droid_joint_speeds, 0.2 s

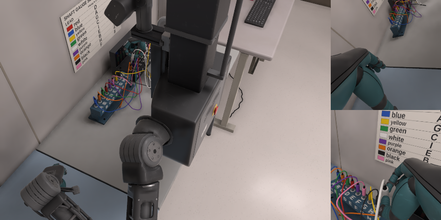R joints -11 34 32 131 82 -82 2, 403 -307 206, 5 52 -85, 92 30 24, 2, tips 18 34 106, 19 57 108, 6 44 62, -10 44 55. L joints -34 42 65 140 101 -101 -33, 254 397 228, -1 0 -100, -64 77 0, 96, tips 15 12 123, 21 -106 124, 4 -106 125, -13 -107 122. Torso joints 382. Base. Camera -213 666 1148, 26 -60 -76, -90 -44 3

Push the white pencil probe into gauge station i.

[0.23, 0.16, -0.28, -0.14, -0.31, 0.03, 0.82, 1.00, 0.000, 0.000, 0.000, 0.000, 0.000, 0.000, 0.000, 0.000, 0.000, 0.000, 0.000, 0.000, 0.00, 0.00, 0.00, 0.00, 0.00, 0.00, 0.00, 0.00, 0.000, 0.000, 0.000, 0.000, 0.000, 0.000, 0.000, 0.000, 0.000, 0.000, 0.000, 0.000, 0.000, 0.000, 0.000, 0.00]
